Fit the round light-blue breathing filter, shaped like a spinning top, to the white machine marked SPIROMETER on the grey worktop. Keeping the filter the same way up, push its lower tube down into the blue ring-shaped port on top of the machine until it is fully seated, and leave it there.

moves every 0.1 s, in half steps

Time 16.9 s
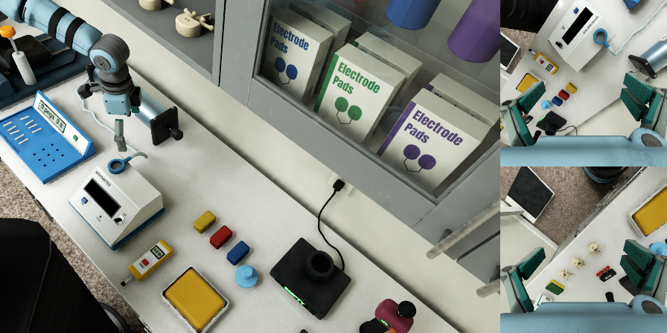C553 R511711264500600500494500600120e454673261 L443681407500600500495500600120e387604416

hold
L503500499
L515506494498504493500
L536514487495510484500
L560522478491518472500
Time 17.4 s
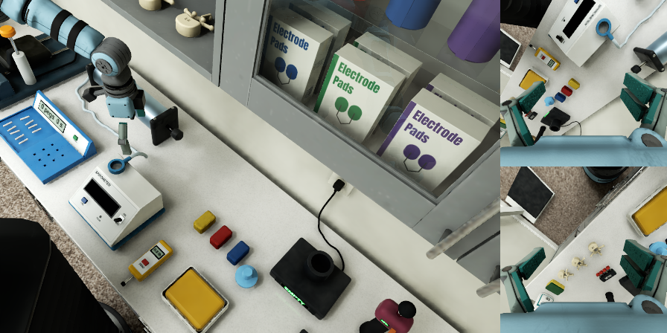C553 R511711264500600500494500600120e454672261 L448683405507600498500502600120e389604416

L584526469487524462500
L599524463487528451500
L611516459486530441500
L615504454487530432500
L611492457490528429500
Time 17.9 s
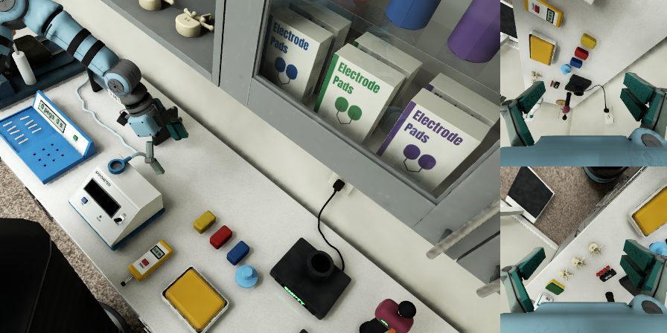C553 R511711264500600500494500600120e454673261 L476689395548585481528505596120e397607416

L604478461493524426500
L590466469495520427500
L575460477496516429500
L559458486498510436500
L542462495501504446500
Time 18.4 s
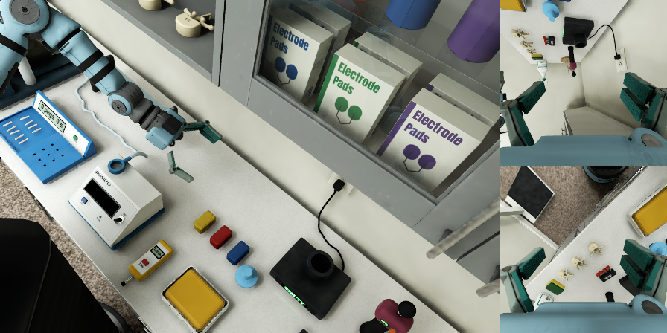C553 R511711264500600500494500600120e454673261 L496681389583547471540485590120e404613417

L526468498502502456500
L515476499500502468500
L506486500499500483500
hold
L500498500499500497500
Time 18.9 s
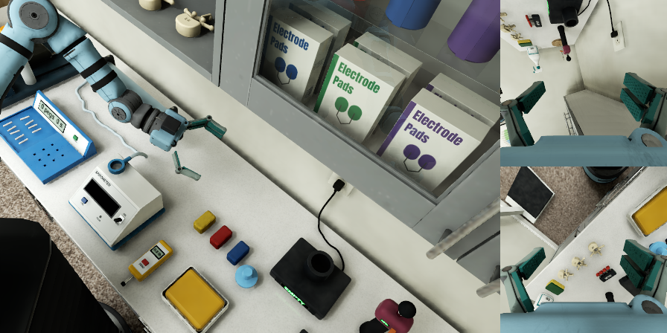C553 R511711264500600500494500600120e454672261 L499677388590531471537477590120e406616418

hold
hold
hold
L497498503
L494496506
L489496513500502500500
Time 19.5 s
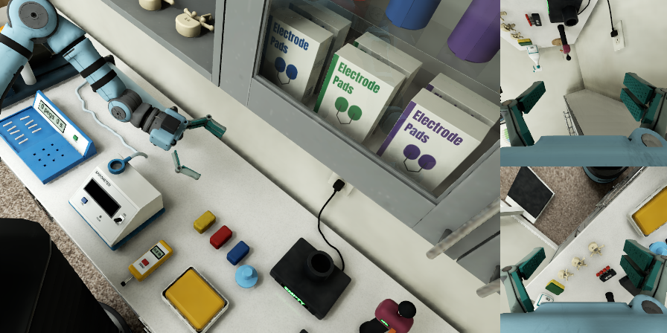C553 R511711264499600500494500600120e454672261 L498676389591530470537477590120e405617420

L487496519498504499500
L483498526
L479502531500504500500
L476504534
L475510536503502499500
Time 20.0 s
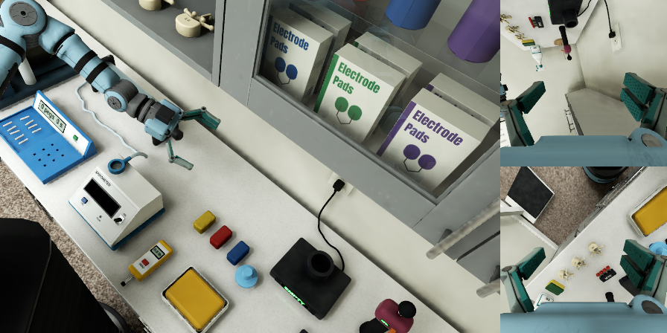C553 R511711264499600500494500600120e454672261 L494676396590530467540477589120e393627429

L477518539
L478530539504500499500
L484540537504498499500e449616521
L489550532506496500500e463630509
L499560527506492502500
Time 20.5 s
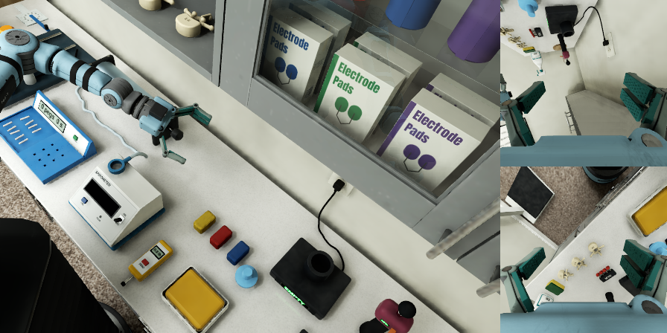C553 R511711264499600500494500600120e454672261 L489685405590530468540473588120e379655436

L510568520504488506500
L520572509504486508500
L532572494503486509500
L541572480500484513500
L547566461497482516500
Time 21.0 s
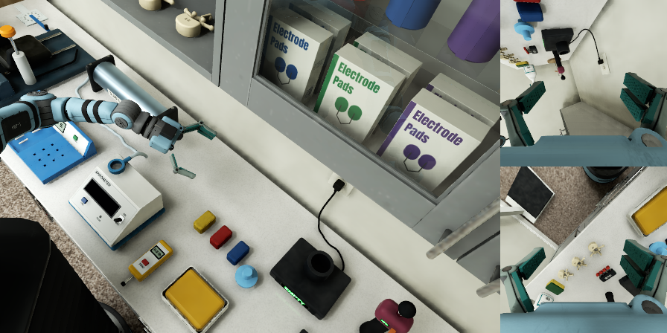C553 R511711264500600500494500600120e454672261 L495703406591537479532474591120e384693424

L549556447496482518500
L551544431494484519500
L549532417493486521500
L543520409493490521500
L537508401490492522500
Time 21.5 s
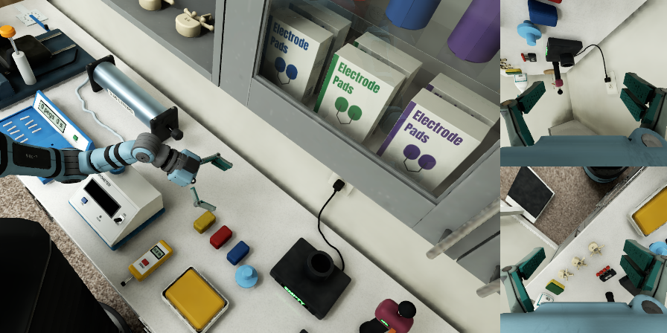C553 R511711264500600500494500600120e454672261 L508714387585551488524484596120e406713395

L528496398490494522500
L519486399491496520500
L513480403494498519500
L506478411494498517500
L500478424495500515500
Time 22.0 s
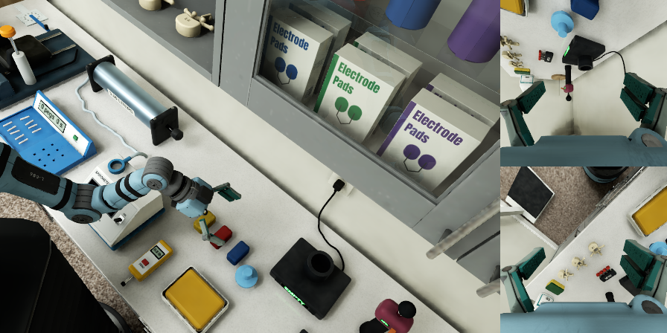C553 R511711264500600500494500600120e454672261 L513711362576564487521494598120e422711367

L496478435494502513500
L497482453497502509500
L498486470498500506500
L497492484499500504500
hold
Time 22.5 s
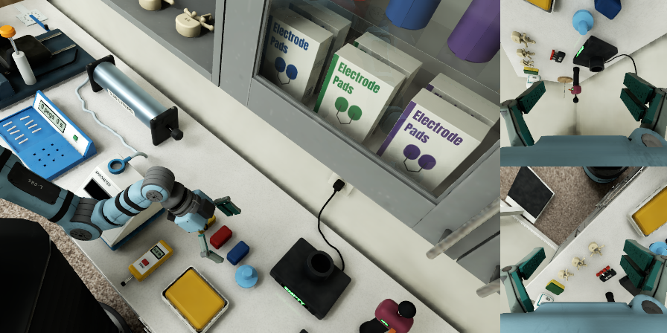C553 R511711264500600500494500600120e454672261 L512707350571569485521499598120e427707356

hold
L500500500
hold
L503508499
L511528497
L520552496
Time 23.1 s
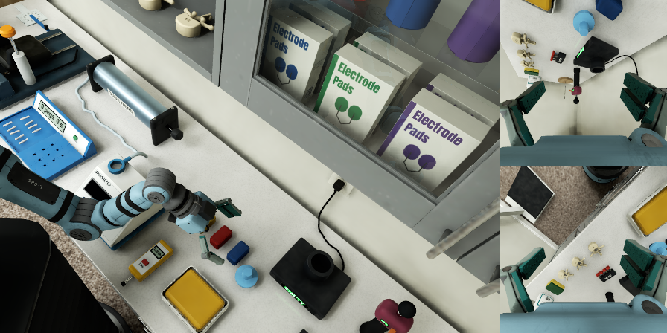C553 R511711264500600500494500600120e454672261 L513710350570570485522499598120e427707356

L528570497
L531582496
L532586494
L530584493
L530584491
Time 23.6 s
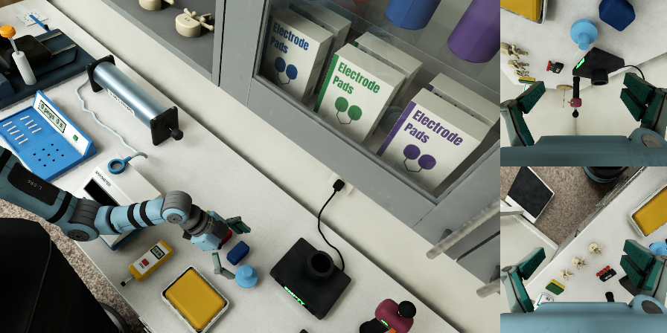C553 R511711264500600500494500600120e454672261 L522731348570570485522499597120e425709356

L530580491
L528572492
L521558494
L516542497
L509526499
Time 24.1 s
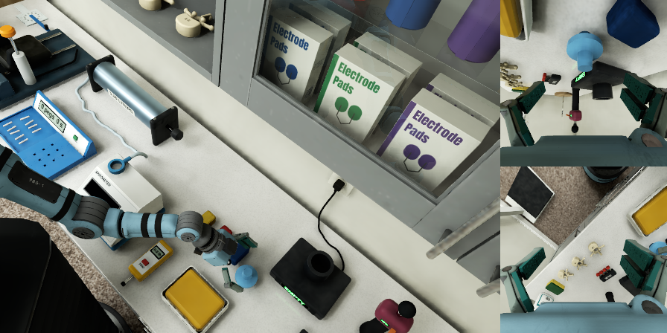C553 R511711264500600500494500600120e454672261 L529748346570570485522499598120e429705357

L504510501
hold
hold
L501516503500500500465
L501530504500500500460
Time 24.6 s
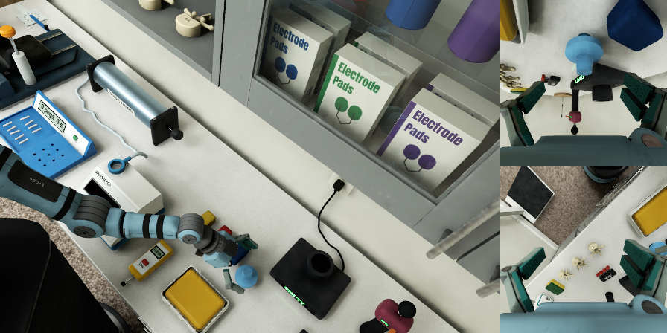C553 R511711264500600500494500600120e454672261 L530751347570570485522499598120e430704357

L501530504500500500460
L499520502500500500460
L500510500500500500460
L498504499500500500473
hold
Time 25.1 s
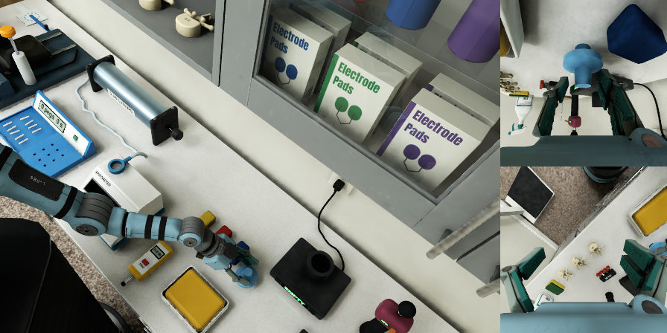C553 R511711264500600500494500600120e454672261 L530756347570569485522499598047e431703358

L498500499500500500471
L500498500
hold
hold
L499496502
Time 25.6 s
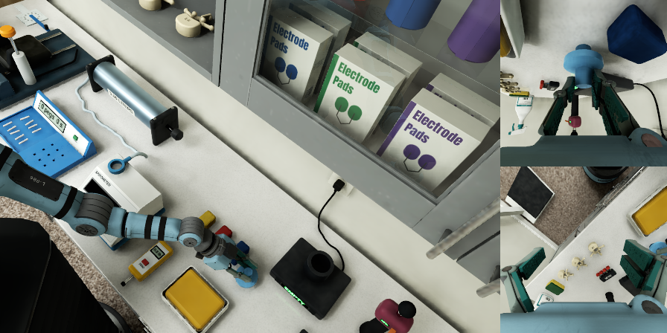C553 R511711264500600500494500600120e454672261 L530756347570569485522499598028e431703358

L497478503
L494458506500502500500
L480438515500510500500
L464432526500518500500
L445434539498526499500
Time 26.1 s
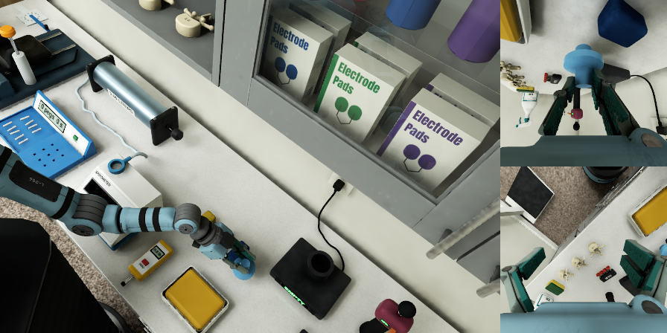C553 R511711264499600500494499600120e454672261 L525744350569569481528499596028e426708360

L431446549497534501500
L423454554499538502500
L421460554499540502500
L420466556497540501500
L419472559497538501500
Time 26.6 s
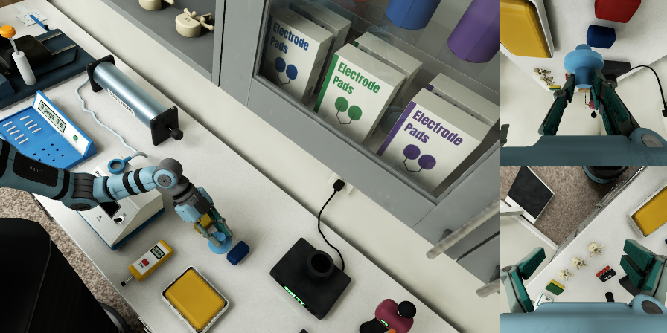C553 R511711264499600500494500600120e454672261 L506731364561569461555498583028e415713382

L414476562499538502500
L413478559499538502500
L410478561499540502500
L409480562497540501500
L411484565497538501500
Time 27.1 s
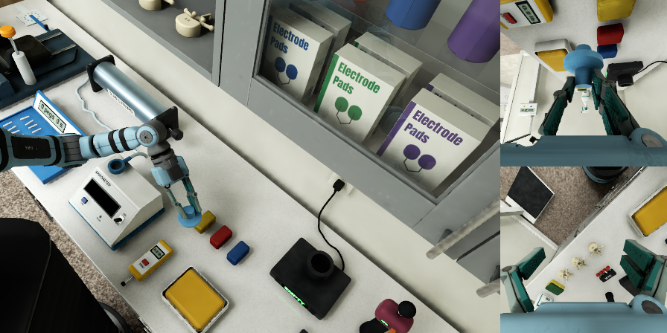C553 R511711264499600500494500600120e454672261 L485726379547570446577498564028e401705409

L410486567499538502500
L411486563499538502500
L412486561499536502500
L409486564499538502500
L409488564499538502500
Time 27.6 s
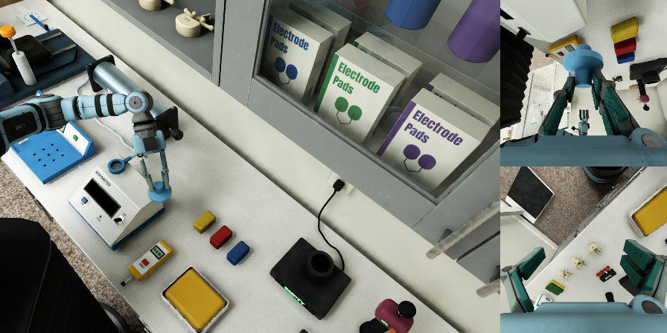C553 R511711264499600500494500600120e454672261 L462722395527569433593498536028e387689426

L407490564499538502500
L408492560501538503500
L410492561501540503500
L412492561501538504500
L418492557501534504500
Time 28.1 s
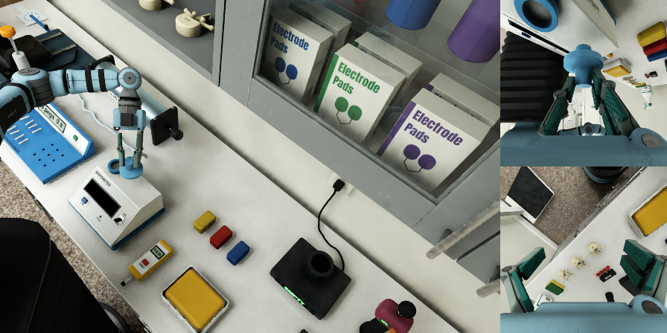C553 R511711264499600500494500600120e454672261 L437720414502569428600498501028e380675432

L427494549501530503500
L441496537501524503500
L456498523501518503500
L472498514501512503500
L487498508
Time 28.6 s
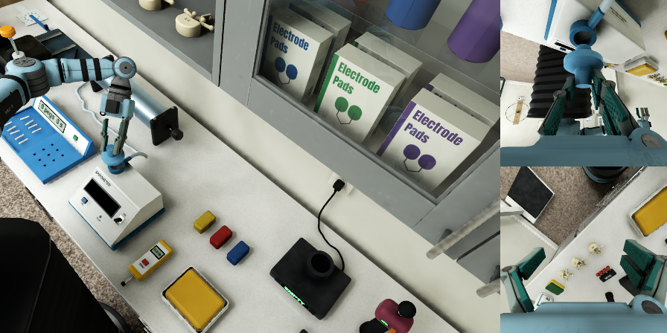C553 R511711264500600500494500600120e454672261 L423719423488569429598499483028e379670434

L495498503500504500500
hold
hold
L503514503
L505528504
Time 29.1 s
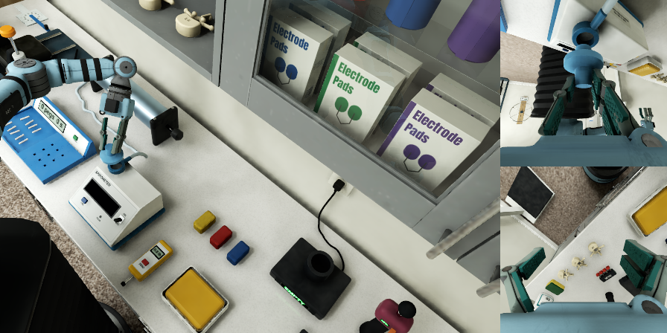C553 R511711264500600500494500600120e454672261 L423720424487569429598499481028e380672433

L506532500
L504530499
L502526501
L500524500
L500518500
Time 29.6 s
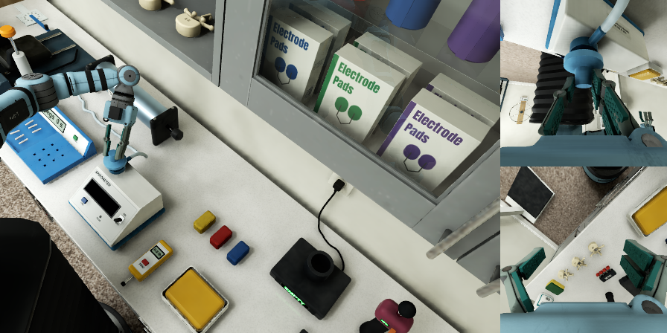C553 R511711264500600500494500600120e454672261 L424727424487569429598499481028e382680431

L500514500
hold
hold
hold
hold
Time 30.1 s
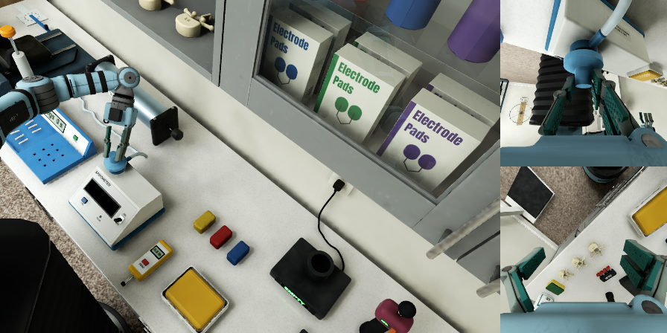C553 R511711264500600501494499600120e454672261 L424728424487569429598499481028e383680430

L500502500500498500521
L500500500500498500540
L500498500500500500540
L500496500500500500529
hold
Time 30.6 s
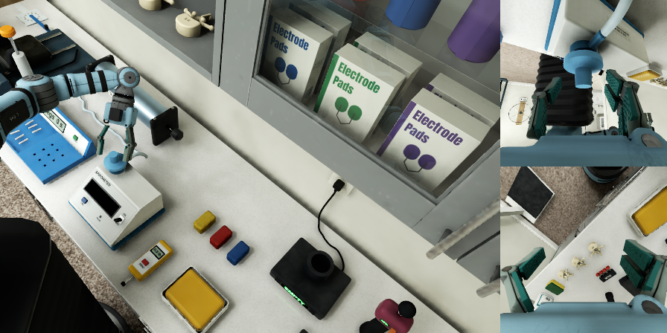C553 R511711264500600500494500600120e454672261 L424728424487569429598499481074e382680431

L499494497
L501468490
L505438479
L518420460
L532418443
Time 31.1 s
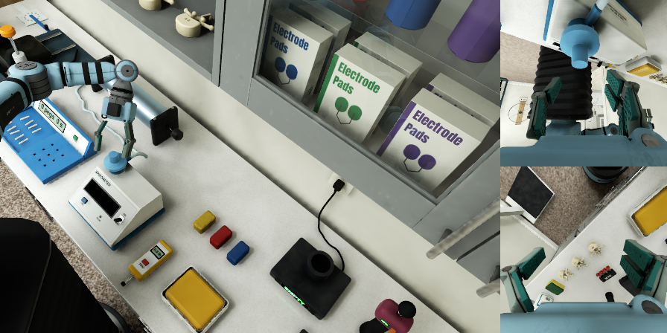C553 R511711264499600500494500600120e454672261 L426718419487570430598499481075e379671434

L541434440498500499500
L543454447
L527478469
L512492489
hold
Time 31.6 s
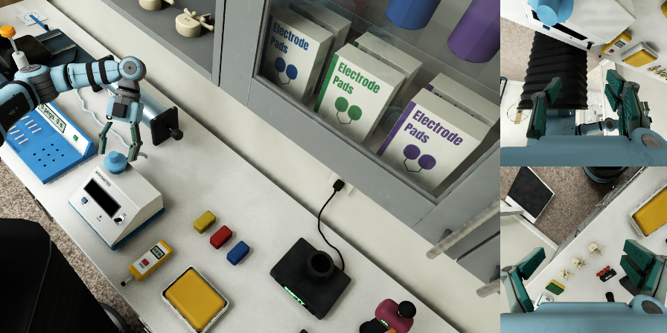C553 R511711264499600500494500600120e454672261 L433707409487570430598499481075e384674433

hold
hold
hold
hold
L499500496
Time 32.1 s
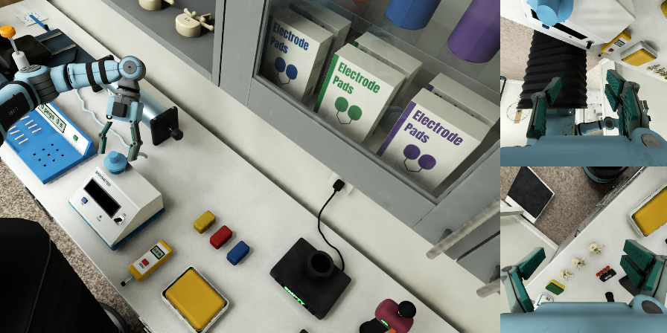C553 R511711264500600500494500600120e454672261 L433707409487569429598499481075e384674433

L499500497
hold
hold
hold
hold
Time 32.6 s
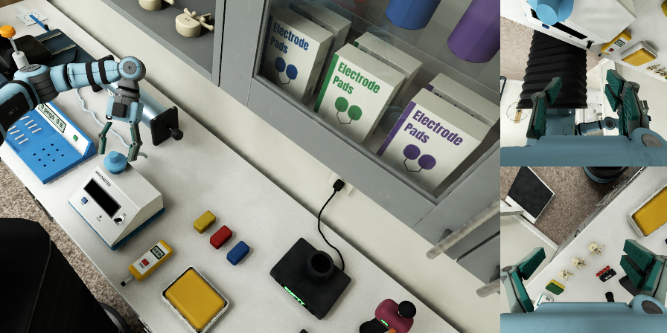C553 R511711264500600500494500600120e454672261 L433707409487569429598499481075e383673433

hold
hold
hold
hold
hold
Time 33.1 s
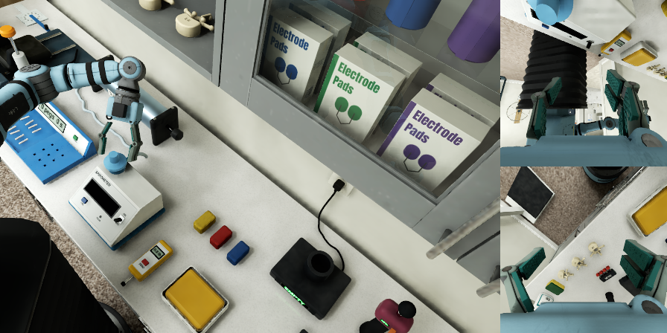C553 R511711264500600500494500600120e454672261 L433707409487569429598499481075e383673433

done
